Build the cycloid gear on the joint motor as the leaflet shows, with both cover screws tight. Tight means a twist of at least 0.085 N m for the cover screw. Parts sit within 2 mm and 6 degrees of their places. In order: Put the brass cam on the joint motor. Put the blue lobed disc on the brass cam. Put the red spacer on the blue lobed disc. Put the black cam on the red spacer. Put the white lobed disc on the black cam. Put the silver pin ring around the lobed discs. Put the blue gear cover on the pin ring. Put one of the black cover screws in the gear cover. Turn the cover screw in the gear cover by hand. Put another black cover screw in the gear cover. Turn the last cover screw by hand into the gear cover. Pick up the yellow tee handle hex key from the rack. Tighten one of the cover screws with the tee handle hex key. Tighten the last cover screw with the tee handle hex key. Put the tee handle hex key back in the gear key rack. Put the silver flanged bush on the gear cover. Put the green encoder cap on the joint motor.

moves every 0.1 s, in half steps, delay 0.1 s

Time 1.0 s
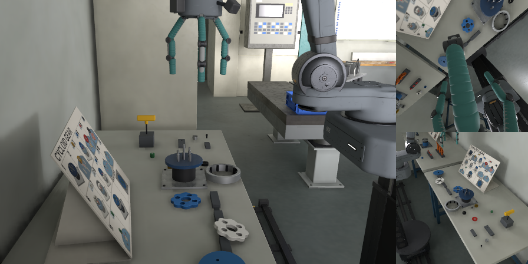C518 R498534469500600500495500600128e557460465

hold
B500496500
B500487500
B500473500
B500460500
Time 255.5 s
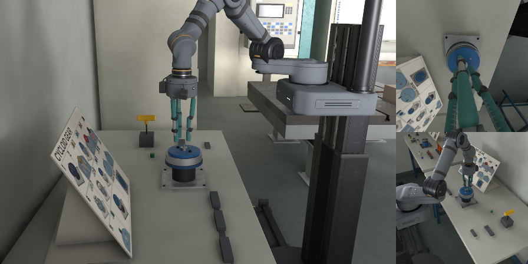C518 R484595543500600499567501574032e520482570

R462504568
R462508568
R461518567
R462530564
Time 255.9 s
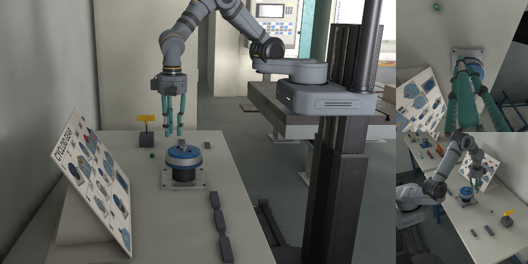C518 R476596557500600499567501574032e515483579

R462538559
R463540557
R463540557
R464538559
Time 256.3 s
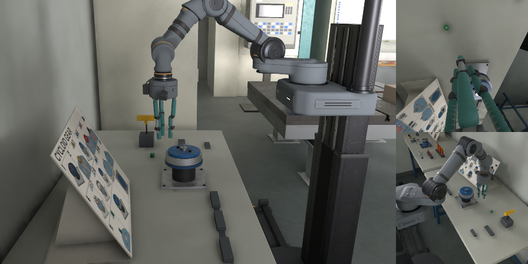C518 R468603570500600499567500574032e508490586

R465538561
R466540558
R473540544
R480540530
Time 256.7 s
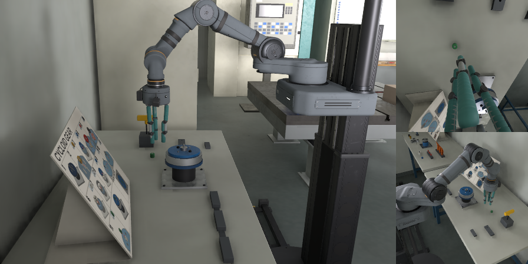C518 R460612583500600499567500574032e502498593

R485538521
R486536519
R488530514
R489524511
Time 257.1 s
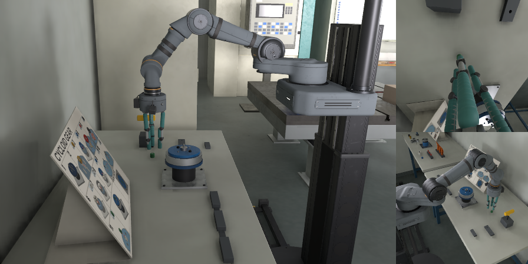C518 R456620589500600499567500574032e498505596

R496514506
R499504503
hold
hold
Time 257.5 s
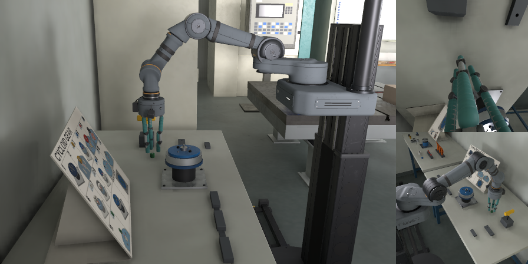C518 R455624590500600499567501574032e497508597

R500506500
R499512498
R499518498
R499522498
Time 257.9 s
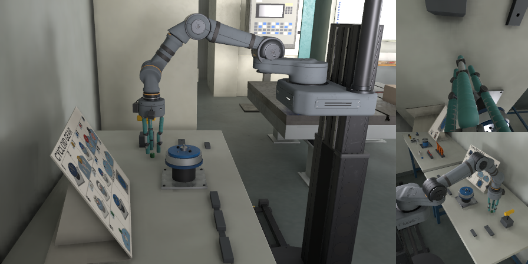C518 R455625590500600499567501574032e496509597

R499520498
R499514498
R498506501
R500502500
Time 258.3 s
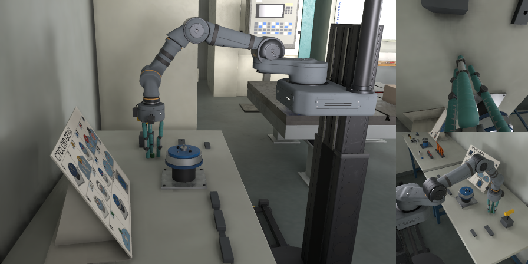C518 R455629590500600499567501574032e495512596

hold
hold
R500500500500500500477
hold
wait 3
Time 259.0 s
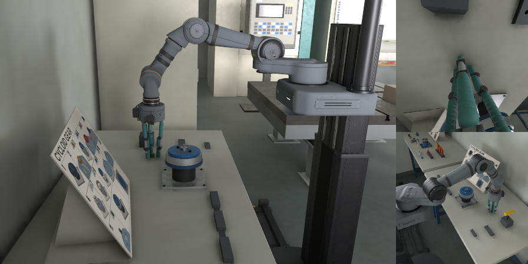C518 R455629590500600499567501574032e495512596

hold
hold
hold
hold
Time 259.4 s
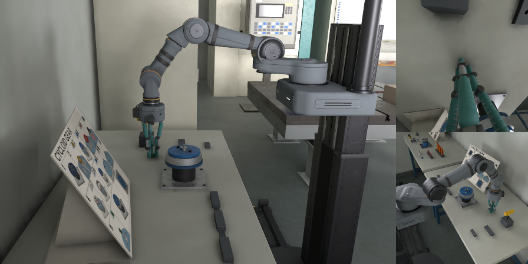C518 R455629590500600499567501574017e495512596

hold
hold
hold
R500492500
R502484499
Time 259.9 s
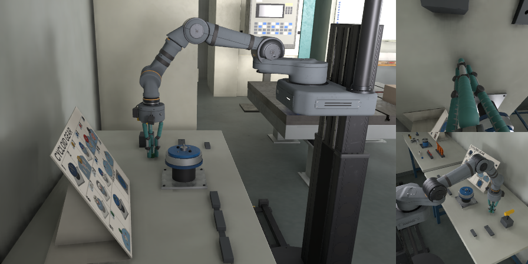C518 R455629590500600499567501574017e495512596

R503470497
R507460491
R512450482
R516444471
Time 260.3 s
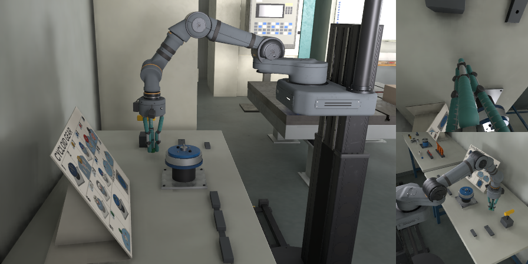C518 R456622588499600499567501574017e497507596

R518442466e525458483
R522446460
R529446455
R533446449
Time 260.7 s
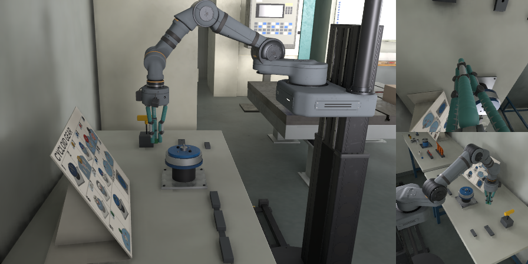C518 R460611582499600499567501574017e503497592

R534448447
R532450447
R533454445
R535460444
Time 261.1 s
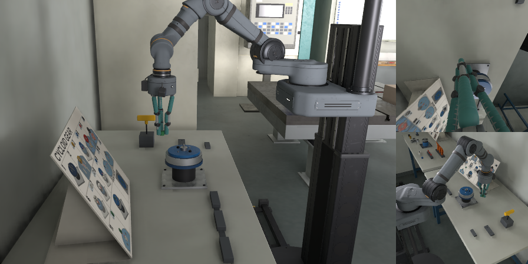C518 R467598570499600499567501574017e510488586

R539472438
R544486434
R545496433
R543498432
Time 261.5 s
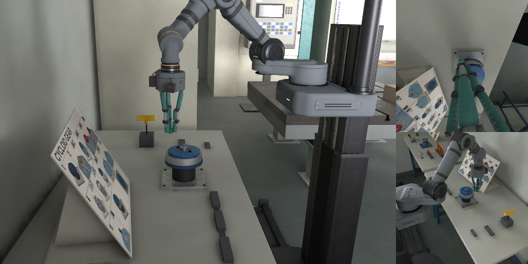C518 R476593556499600499567501574017e516482579

R541500437
R536502446
R528506458
R520510470
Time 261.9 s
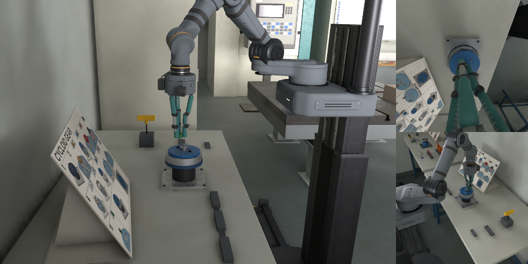C518 R484593543500600500567501574017e520481571

R515512479
R511510485
R508504492
hold
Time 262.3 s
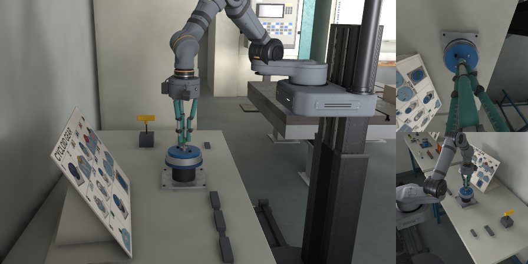C518 R487596539500600499567501574017e521482567

hold
hold
R497502499
R497502497
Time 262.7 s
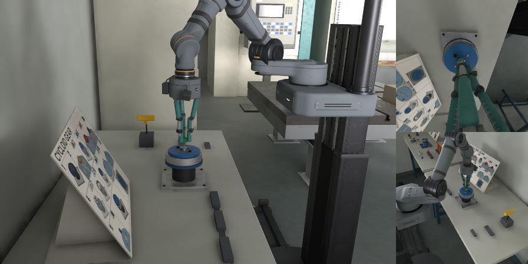C518 R488595539500600499567501574017e521481567

R498504496
R499506498
R499508498
R500508500
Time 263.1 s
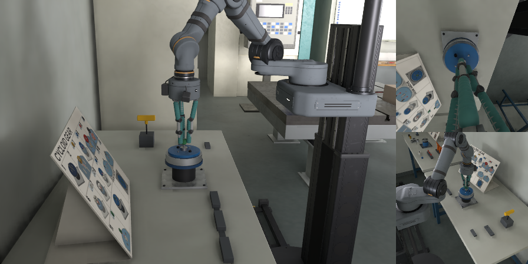C518 R487597538500600499567501574017e521482566

R498508501
hold
hold
hold
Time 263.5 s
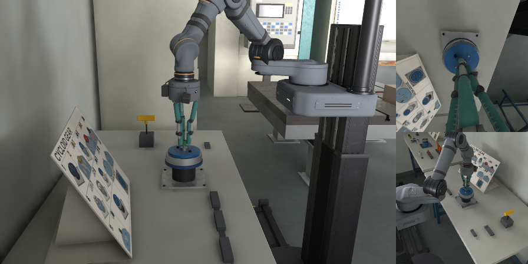C518 R487598539500600499567501574017e520483566

R500502500
hold
hold
R500504500
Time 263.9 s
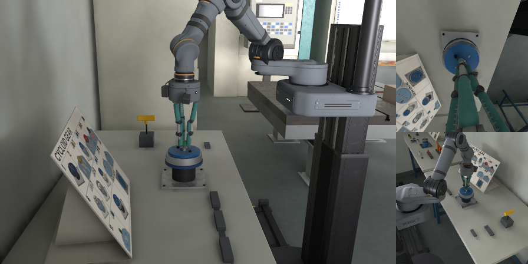C518 R487598539500600499567501574017e520483566

R500506500
R500506500
R500506500
R501508502
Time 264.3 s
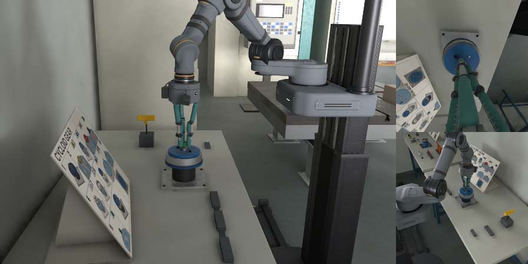C518 R487599539500600499567501574017e520483565

R501508502
Re500508504
hold
hold
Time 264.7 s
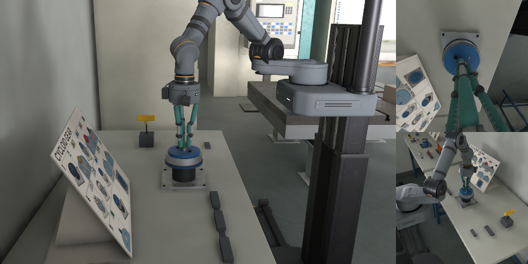C518 R487599539500600499567501574017e520484566

hold
R500508500
hold
R500510500
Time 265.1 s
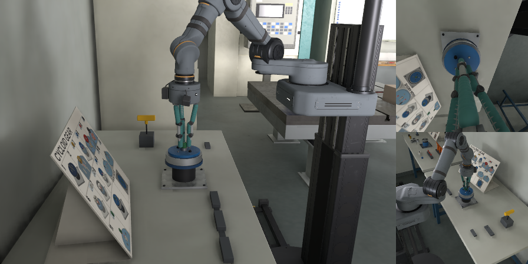C518 R487599539500600499567501574016e520484566

R500512500
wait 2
R500510500
R500506500
R500504500
R500500500
R500498500
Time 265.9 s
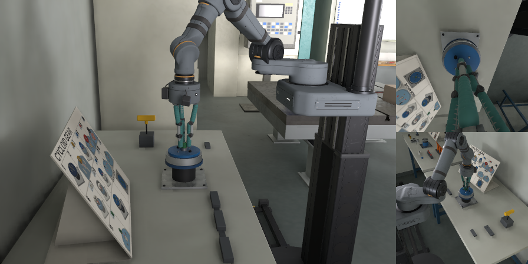C518 R487599539500600499567501574016e520484566

R500496500
hold
hold
R501500502
R501502502
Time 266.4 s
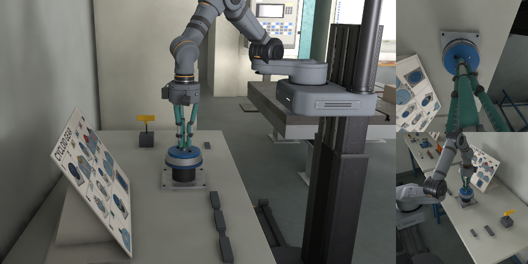C518 R487599539500600499567501574016e520484566

R501506502
R501508502
hold
hold
R501504502
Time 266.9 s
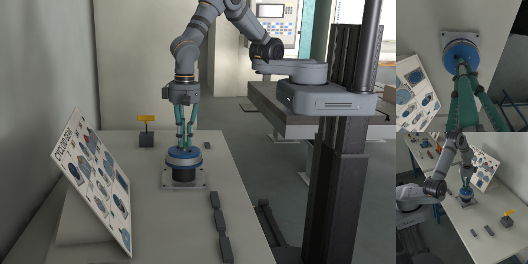C518 R487599539500600499567501574016e520484566

R501502502502500499514
R501502502502500499513
hold
hold
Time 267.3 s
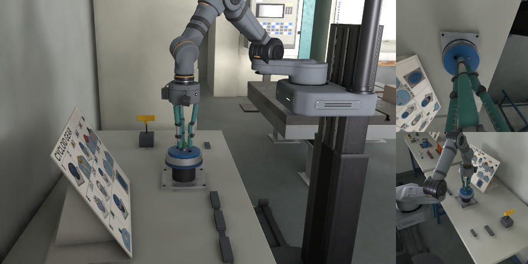C518 R487600539500600499567500574029e520484566

hold
hold
R500492500
R499482498
R499472498
